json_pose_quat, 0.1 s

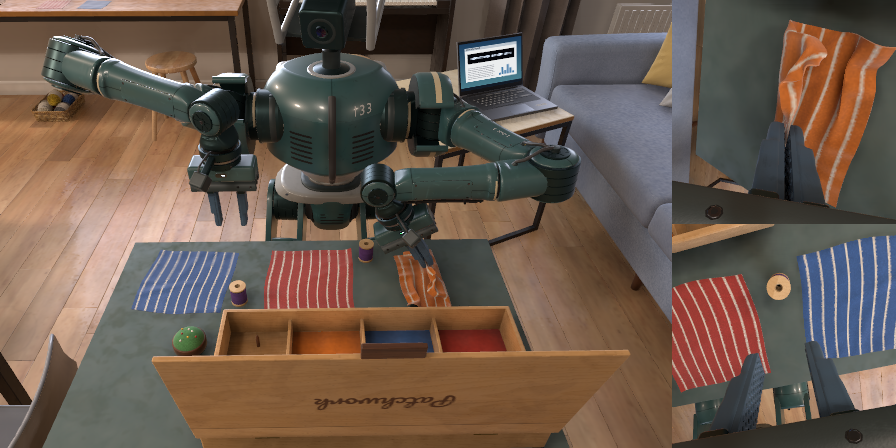R 324 -187 182, 0 0 -100, 0 -100 0, 35. L 314 184 65, 0 50 -86, 0 -86 -50, 3. Base. Camera 1060 -9 746, -79 1 -62, 2 100 0
{"right": {"position": [0.324, -0.187, 0.182], "rotation": [0.001, -1.000, 0.001, -0.001], "gripper": 0.035}, "left": {"position": [0.314, 0.184, 0.065], "rotation": [0.261, -0.965, 0.000, 0.002], "gripper": 0.003}, "base": [0.000, 0.000, 0.000]}

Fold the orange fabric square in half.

{"right": {"rotation": [0.002, -1.000, 0.001, -0.002]}, "left": {"position": [0.315, 0.171, 0.056], "rotation": [0.322, -0.947, 0.004, 0.000], "gripper": 0.005}}
